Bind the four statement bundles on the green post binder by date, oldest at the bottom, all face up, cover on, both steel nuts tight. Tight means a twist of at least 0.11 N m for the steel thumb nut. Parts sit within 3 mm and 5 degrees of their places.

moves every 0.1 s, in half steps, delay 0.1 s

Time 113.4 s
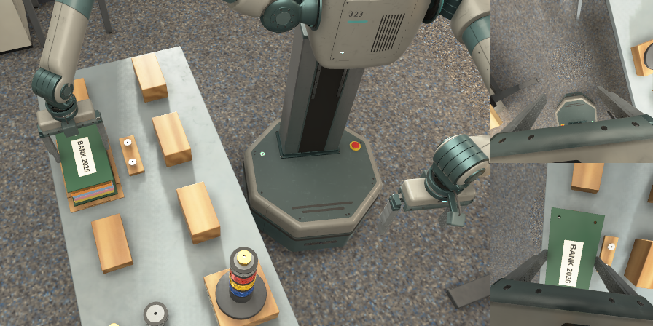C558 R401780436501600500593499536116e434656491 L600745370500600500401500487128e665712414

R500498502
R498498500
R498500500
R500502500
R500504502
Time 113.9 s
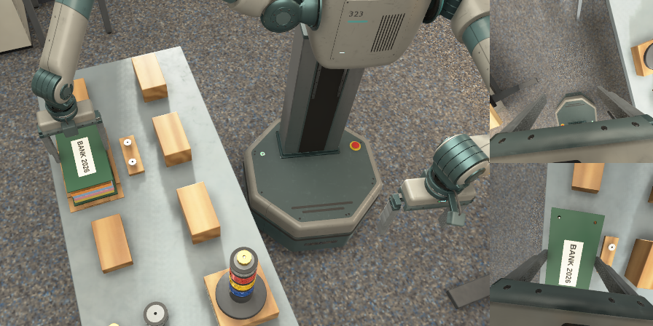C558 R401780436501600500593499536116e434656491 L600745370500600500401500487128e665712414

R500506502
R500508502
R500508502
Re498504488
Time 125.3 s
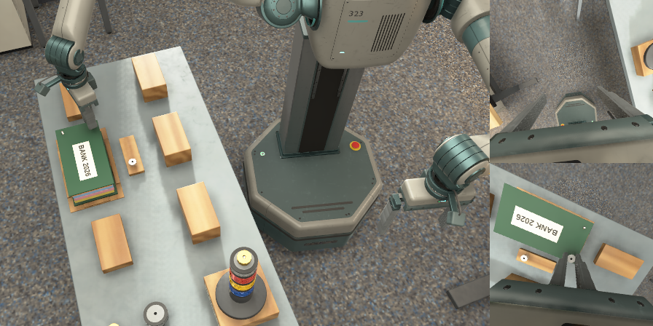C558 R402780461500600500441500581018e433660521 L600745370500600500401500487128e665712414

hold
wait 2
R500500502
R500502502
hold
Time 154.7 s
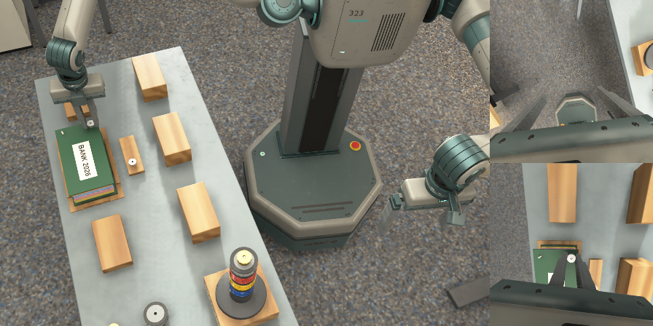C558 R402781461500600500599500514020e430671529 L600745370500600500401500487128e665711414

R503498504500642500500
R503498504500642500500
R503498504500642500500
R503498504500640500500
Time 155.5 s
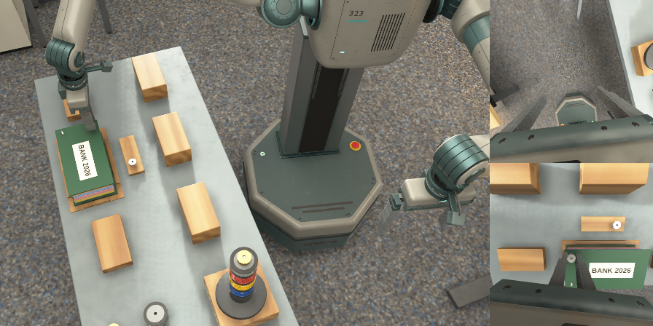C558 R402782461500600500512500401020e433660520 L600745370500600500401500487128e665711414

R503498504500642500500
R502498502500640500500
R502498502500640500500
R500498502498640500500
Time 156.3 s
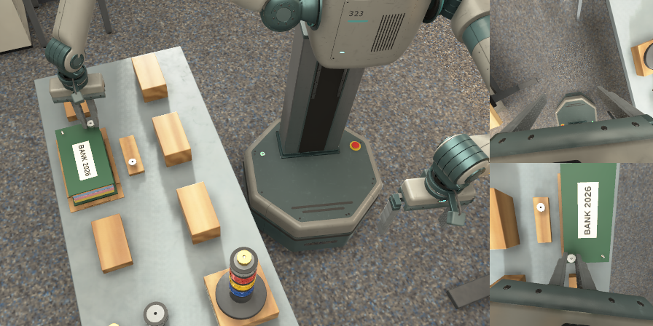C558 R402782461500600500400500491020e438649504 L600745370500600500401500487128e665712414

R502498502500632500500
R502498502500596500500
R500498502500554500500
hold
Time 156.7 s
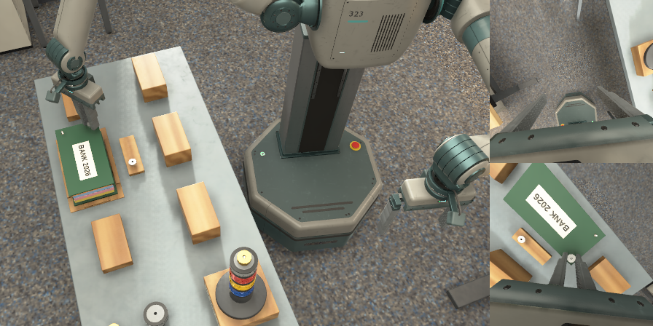C558 R402782461500600500416500554020e441645494 L600745370500600500401500487128e665712414

hold
hold
hold
R502498502500500500515
R502498502500500500511
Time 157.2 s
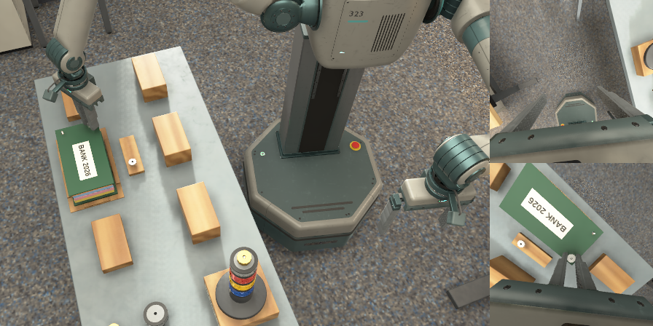C558 R402782461500600500419500559020e441645493 L600745370500600500401500487128e665712414

hold
hold
R500496502500492500500
R500496502500478500500
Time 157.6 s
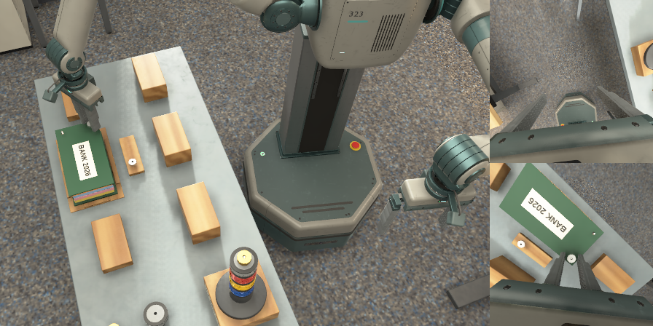C558 R402782461500600500419500559031e441645493 L600745370500600500401500487128e665712414

R500496502500448500500
R500496502500412500500
R502496502500384500500
R502498502500368500500e479526555
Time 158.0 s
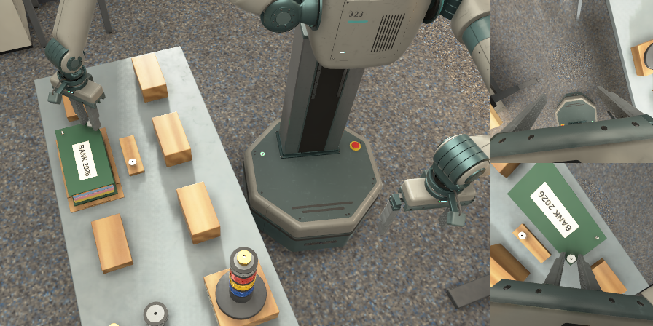C558 R402781461500600500407500537031e440646496 L600745370500600500401500487128e665712414

R502498502500362500500
R500498502500360502500
R500498502500360502500
R500498502500360500500
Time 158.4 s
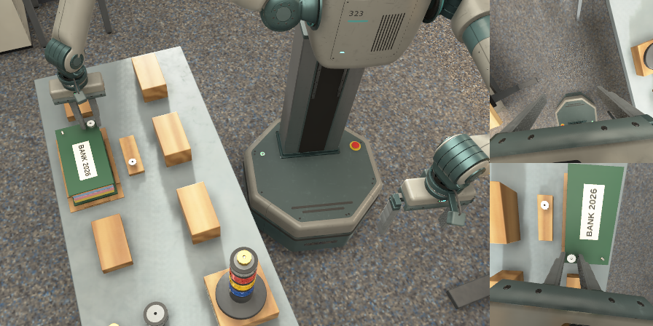C558 R402781461500600500407500463031e437650506 L600745370500600500401500487128e665711414

R502498502500360500500
R503498504500360500500
R503498504500360502500
R501498504500360502500
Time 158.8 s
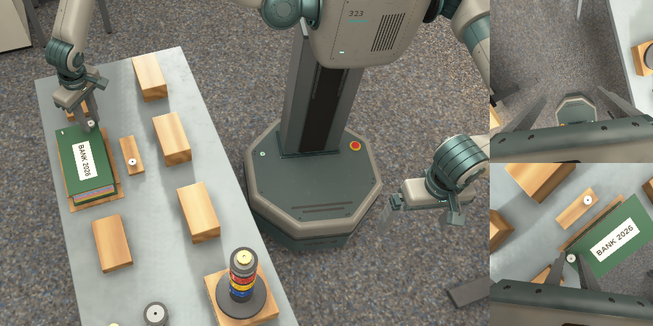C558 R402781461500600499461500408031e434656516 L600745370500600500401500487128e665711414

R500498502500360502500
R500498502500360500500
R500498502502358500500
R500498502502358500500
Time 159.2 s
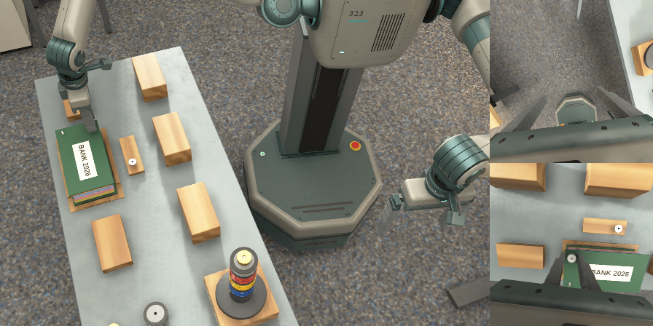C558 R402781461500600499538499408031e432662523 L600745370500600500401500487128e665711414

R502498502500358502500
R502498502500360502500
R502496502500360502500
R502496502500360500500
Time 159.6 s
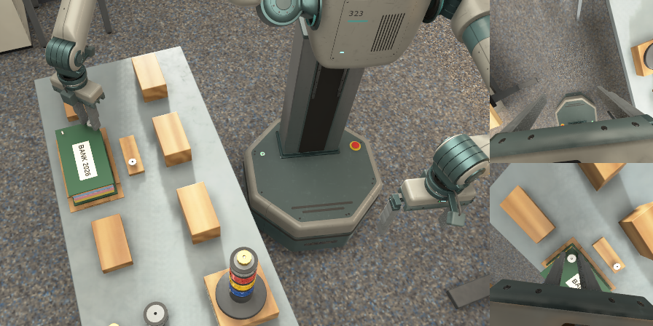C558 R402782461500600500593500463031e431668527 L600745370500600500401500487128e665711414

R502498502500360500500
R500498502500360500500
R500498502500358502500
R502498502500358502500
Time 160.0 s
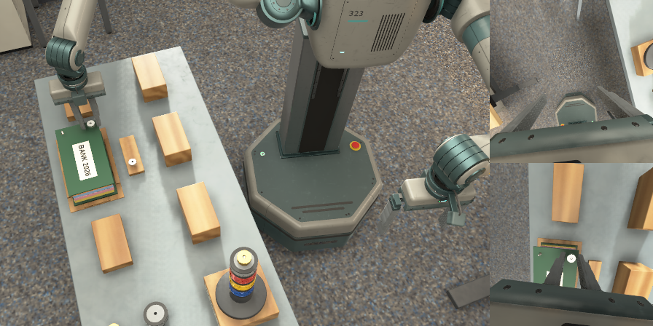C558 R402782461500600500592500540031e430672531 L600745370500600500401500487128e665711414

R502498502500358502500
R502498502500360500500
R502498502500360500500
R502498502500360500500
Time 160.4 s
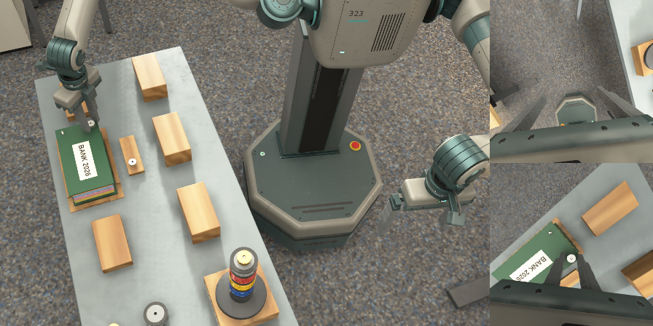C558 R402782461500600500535500594031e429676533 L600745370500600500401500487128e665711414

R503498504500360500500
R502496502500358500500
R503496504500382500500
R502498502500424500500
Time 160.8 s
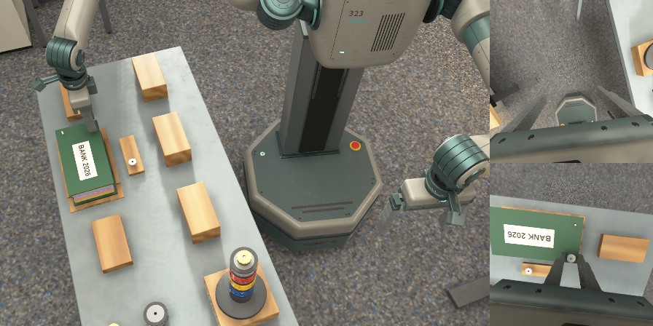C558 R402782461500600500458500591031e429679534 L600745370500600500401500487128e665711414

R502498502
hold
R502498502498498500469
hold
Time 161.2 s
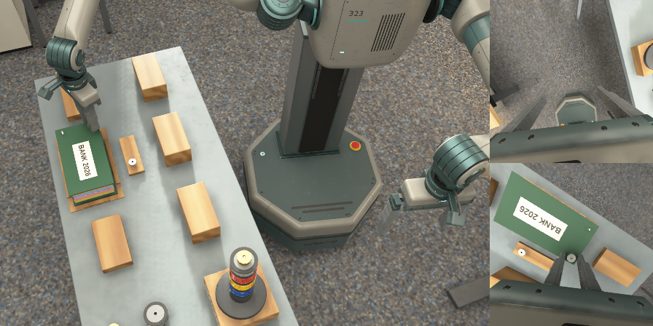C558 R402782461500600500431500572031e429680535 L600745370500600500401500487128e665711414

hold
R502496502500500500500
hold
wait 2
R502498502500516500500e498506498
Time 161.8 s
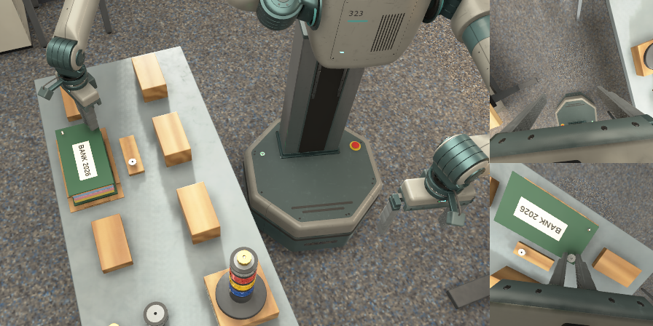C558 R402782461500600500431500572020e429680535 L600745370500600500401500487128e665711414

R502498502500536500500
R500498502500568500500
R500498502500596500500
R500498502500616500500
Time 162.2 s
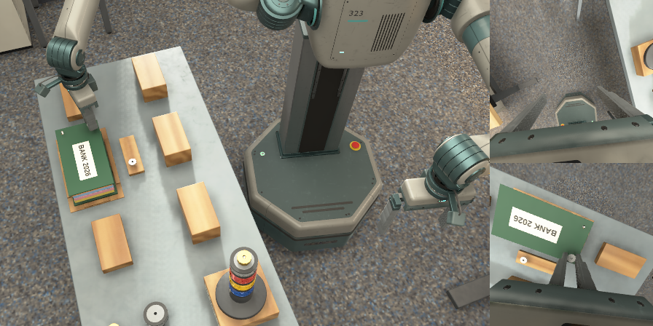C558 R402782461500600500450500586020e429680535 L600745370500600500401500487128e665711414

R500498502500624500500
R500498502500628500500
R500498502500628500500e500486488
R501498504500630500500
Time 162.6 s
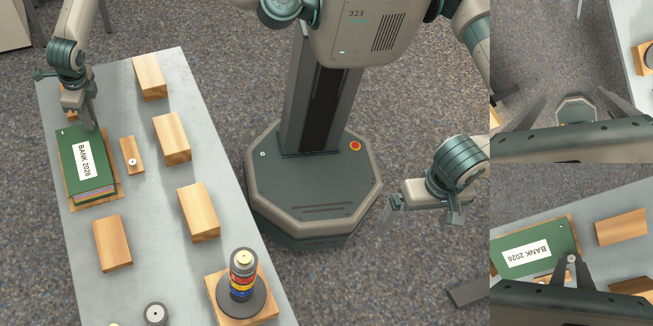C558 R402782461500600500516500599019e429677533 L600745370500600500401500487128e665711414

R501498504500630500500
R500498502500630500500
R500498502500630500500
R500498502500630500500
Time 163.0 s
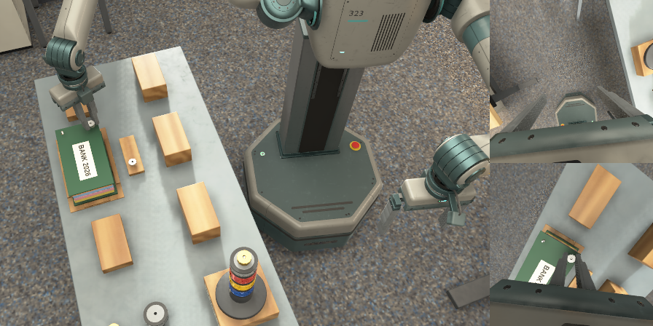C558 R402782461500600500578500563019e430674532 L600745370500600500401500487128e665711414

R500498502500630500500
R500496502500632500500
R500496502500632500500
R500496502498632500500
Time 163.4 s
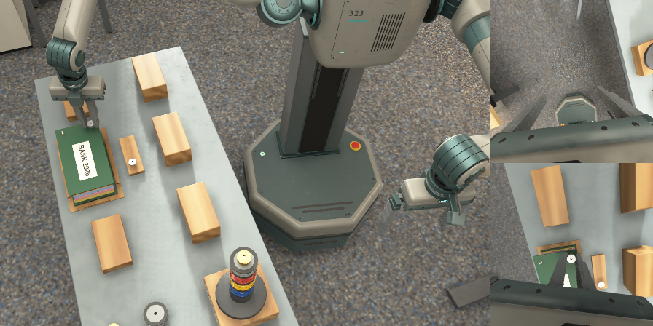C558 R402782461500600500600500496020e430670529 L600745370500600500401500487128e665711414

R500496502498624500500
R500496502500590500500
hold
hold
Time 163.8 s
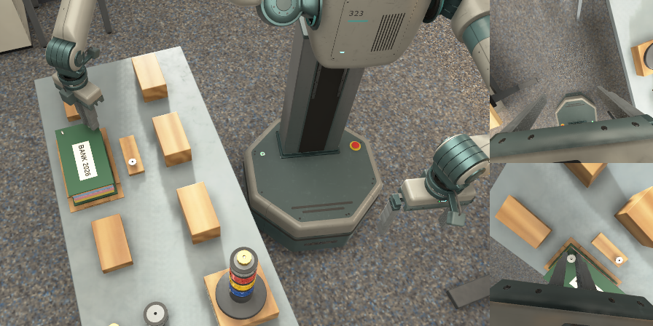C558 R402782461500600500579500439020e431666525 L600745370500600500401500487128e665711414

hold
hold
hold
R500496502500502502515
R500496502500502502511
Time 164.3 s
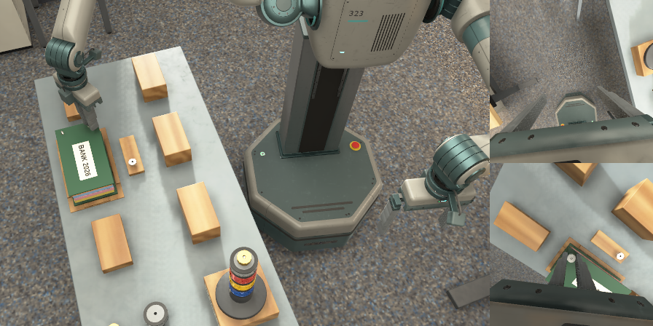C558 R402782461500600500576500435020e431665525 L600745370500600500401500487128e665711414

hold
hold
hold
hold
R502494502
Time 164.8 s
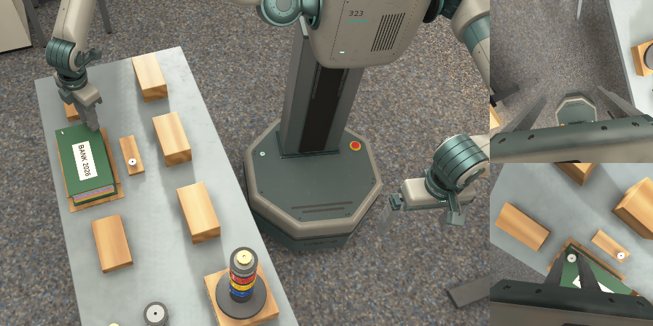C558 R401781461499600500575501434031e431665525 L600745370500600500401500487128e665711414

R502488502498498500500
R504478501498494500500
R506468499500488500500
R512464496500476500500
R519464491500464500503
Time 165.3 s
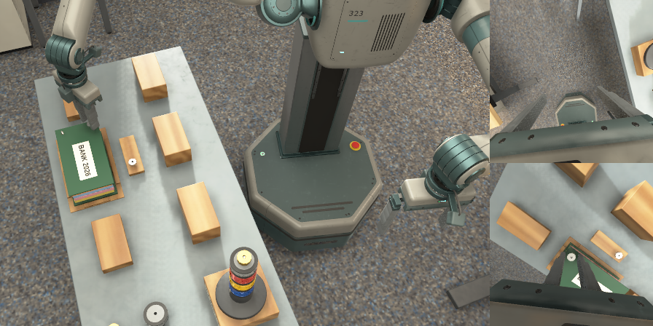C558 R402779461499600500577500436031e432664526 L600745370500600500401500487128e665711414

R528474482500454500500
R539484475500450500500
R544494468500448500500
R546498466500448500505e488522487
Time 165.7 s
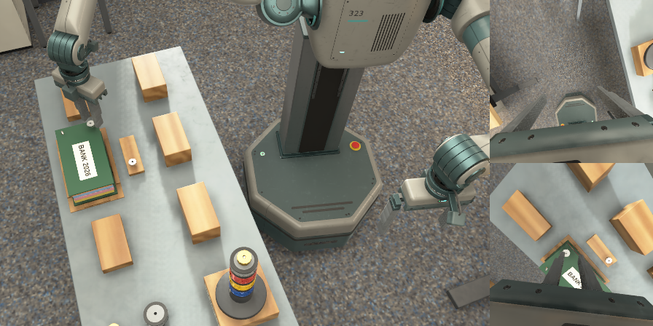C558 R406775458500600500589500455034e433663527 L600745370500600500401500487128e665711414

R548498465500448500500
R550500465500448500500
R552500465500450498500
R552502465500450498505
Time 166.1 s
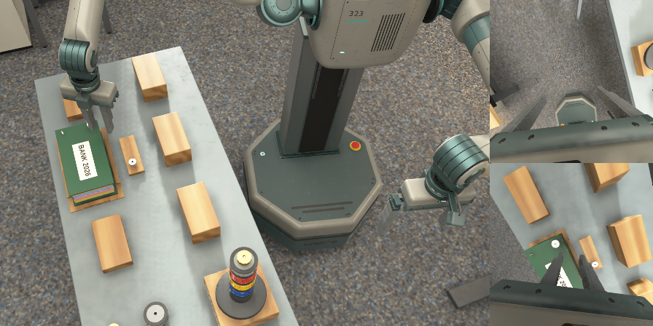C558 R413775452500600500599500483039e431666525 L600745370500600500401500487128e665711414

R550500465500448500500
R550500467500448500500
R550498469500448500500
R548498469500450500500
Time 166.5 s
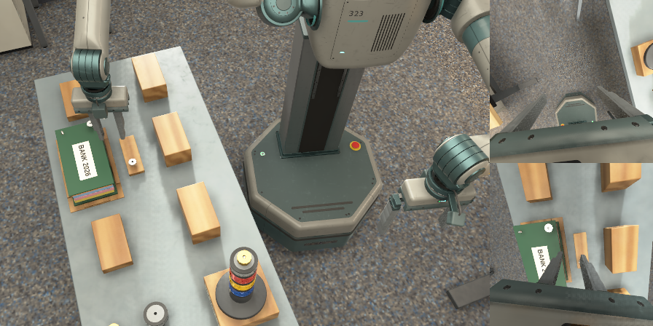C558 R421775446500600500599500513044e429668522 L600745370500600500401500487128e665711414

R548500467500450500500
R544504470500450500500
R535516475500448500500
R526528484500448498500
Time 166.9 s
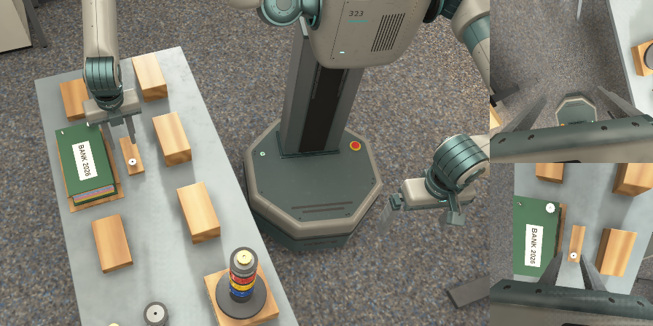C558 R429775441500600500592500540044e428671518 L600745370500600500401500487128e665711414

R515540492500448500500
R508548497498452500500
R504548499498460500500
R500544502500472500500
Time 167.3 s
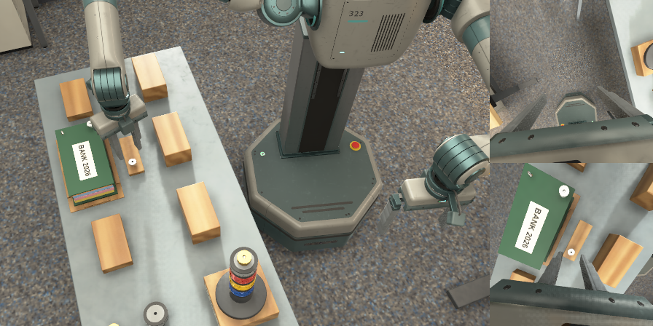C558 R432781438500600500576500565044e426675514 L600745370500600500401500487128e665711414

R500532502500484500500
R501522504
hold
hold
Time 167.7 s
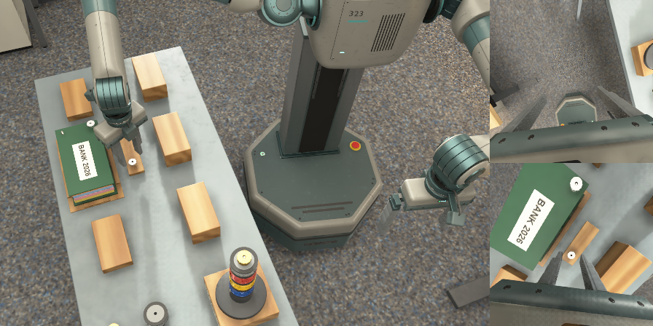C558 R432788438500600500567500574044e425677512 L600745370500600500401500487128e665711414

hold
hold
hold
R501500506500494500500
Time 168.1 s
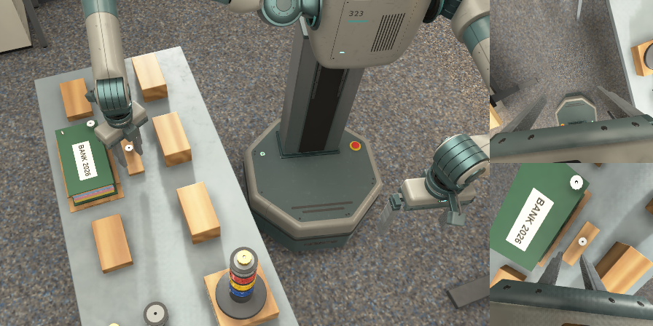C558 R432789438500600500567500574044e425678512 L600745370500600500401500487128e665711414

R498500512500488500500
R495500523500474500500
R492500533500462500500
R489500540498454500500
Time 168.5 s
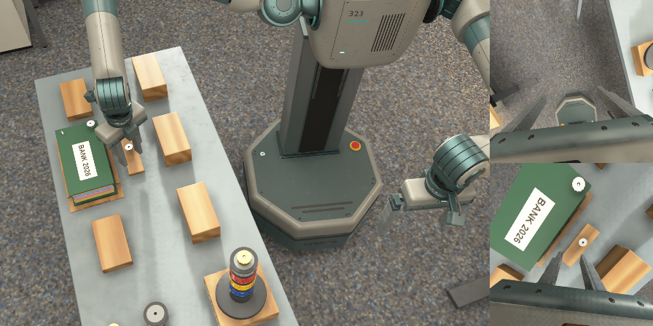C558 R431789440500600501562499578044e425677512 L600745370500600500401500487128e665711414

R487500542498454500500e506490529
R491500536500462500500
R494500527500472500500
R496500517500482500500
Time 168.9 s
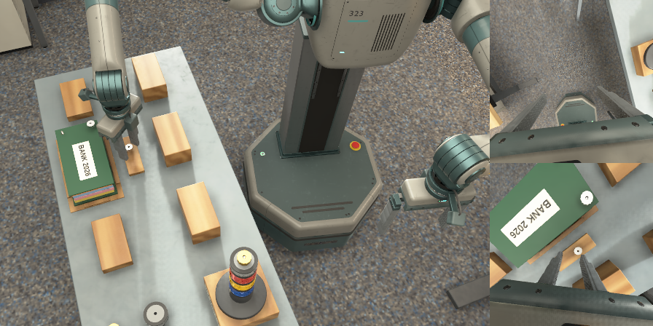C558 R429789446500600500541500591044e427674517 L600745370500600500401500487128e665711414

hold
hold
hold
hold
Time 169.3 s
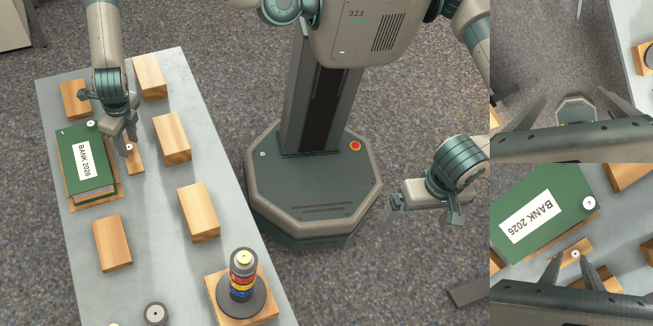C558 R429790448500600500534500594044e427674518 L600745370500600500401500487128e665711414

hold
hold
R502498502
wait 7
R501498504
R499498508
R496502515
R494506519500500500491
R496512517
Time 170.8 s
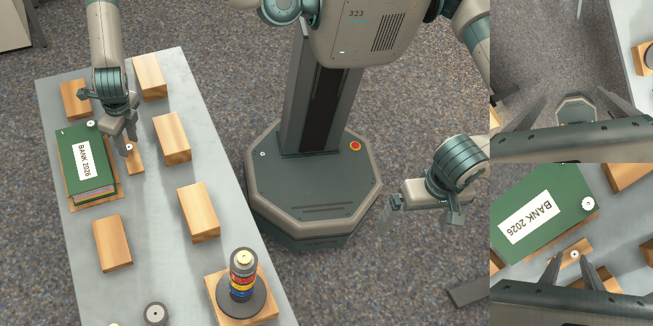C558 R428790448500600500534500594044e427674519 L600745370500600500401500487128e665711414

R498518512500500500489
R499518508
R501514504
hold
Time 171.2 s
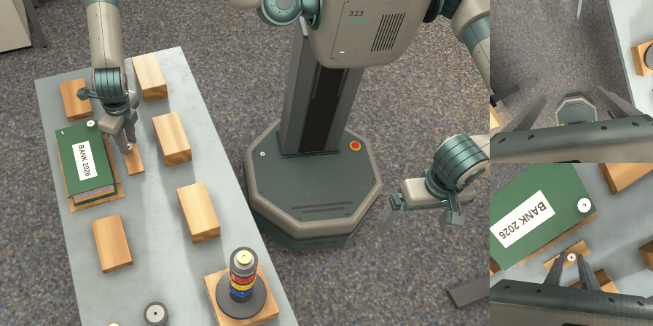C558 R428793450500600500534500594031e427674519 L600745370500600500401500487128e665711414

hold
hold
R502498502500500500468
hold
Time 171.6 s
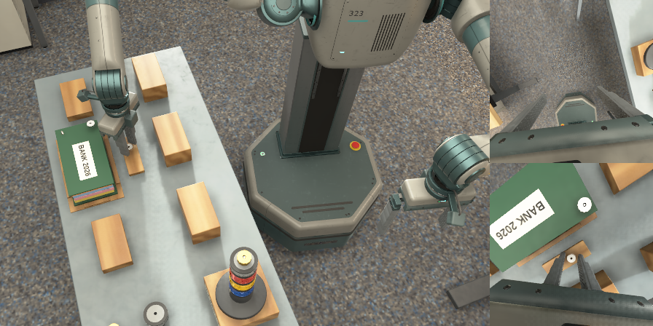C558 R428794450500600500534500594031e427674518 L600745370500600500401500487128e665711414

hold
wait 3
R500492502
R500482502
R500464502
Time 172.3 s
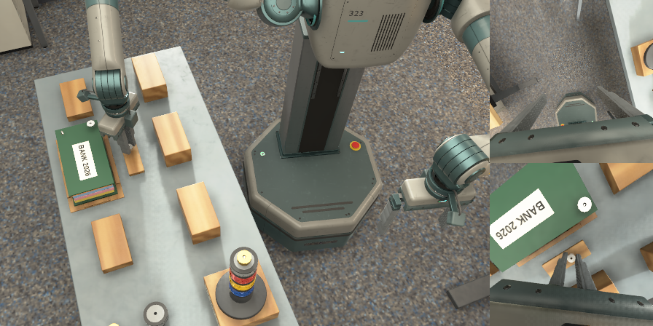C558 R428794450501600500534500594020e427674518 L600745370500600500401500487128e665711414

R500446502500498500500
R500428502500488500500
R498418502500476500500
R490418503500466500500
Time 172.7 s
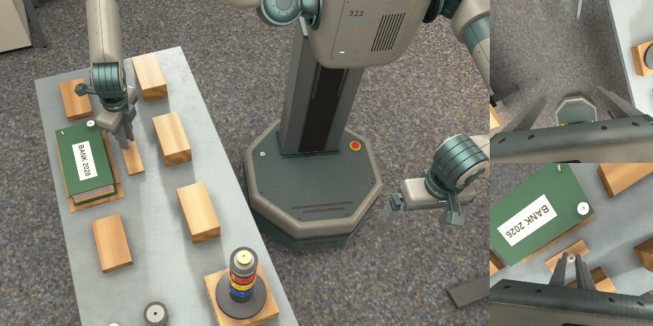C558 R427787450500600500532500595020e428671521 L600745370500600500401500487128e665711414

R478428505500462500500
R454450506500460500500
R435474509500460500500
R417488511500460500500
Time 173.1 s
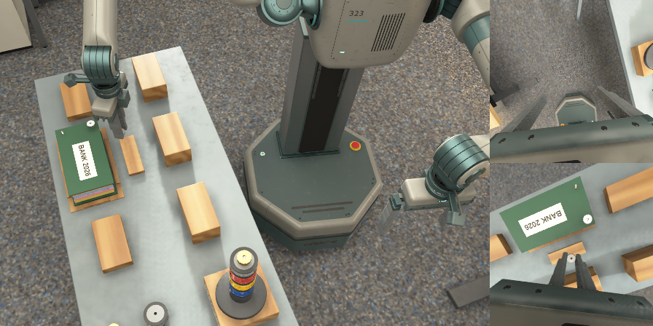C558 R424775451500600500513500599020e430668526 L600745370500600500401500487128e665711414

R411494512498460500500
R409494510498460502500
R409494510498460502500
R409494510500460502500
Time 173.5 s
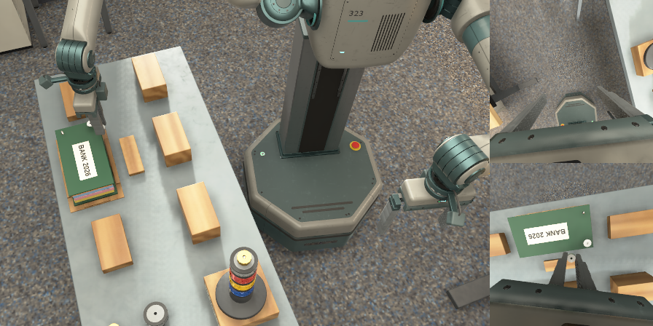C558 R410774452501600500490500600020e430671527 L600745370500600500401500487128e665711414

R409498510500460502500
R407500510500460502500
R413502510500462502500
R426508508500472502500
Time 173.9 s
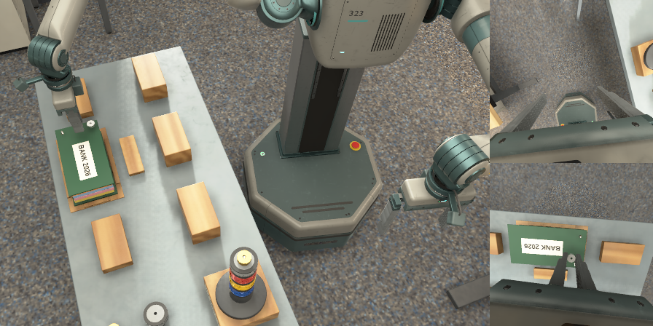C558 R395774453501600500468500595020e428675526 L600745370500600500401500487128e665711414

R446514507
R468516504
R484514504
R494510503
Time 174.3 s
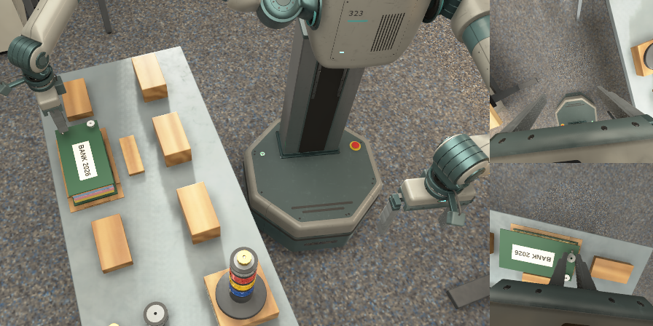C558 R384776454500600500457500590020e426679523 L600745370500600500401500487128e665711414

hold
hold
hold
hold
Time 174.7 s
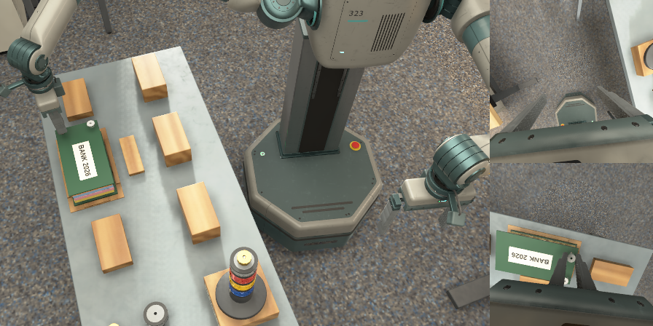C558 R383777454500600500457500590020e426680522 L600745370500600500401500487128e665711414

R500498500
R498500498
hold
hold
hold
